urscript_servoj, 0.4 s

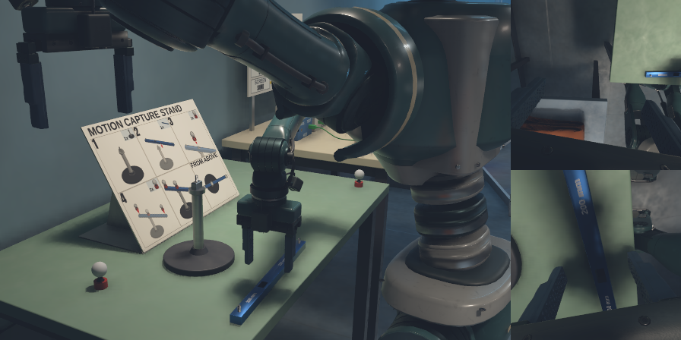R joints 79 0 -111 106 -107 73 6, 271 64 52, 0 0 -100, -97 -24 0, 70. L joints 25 111 -2 117 118 -101 24, 295 414 388, 0 0 -100, 0 -100 0, 110. Torso joints 444. Base. Camera -262 786 507, 59 -75 -29, -79 -62 0
servoj([1.3767, -0.0021, -1.9416, 1.8430, -1.8689, 1.2779, 0.1119]) # right
rq_move(93) # right
servoj([0.4312, 1.9380, -0.0414, 2.0360, 2.0625, -1.7676, 0.4260]) # left
rq_move(0) # left
set_torso([0.444])
set_base([0.000, 0.000, 0.0000])

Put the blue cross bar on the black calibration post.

servoj([1.3217, -0.0066, -1.9931, 1.7929, -1.9258, 1.2340, 0.1006]) # right
rq_move(143) # right
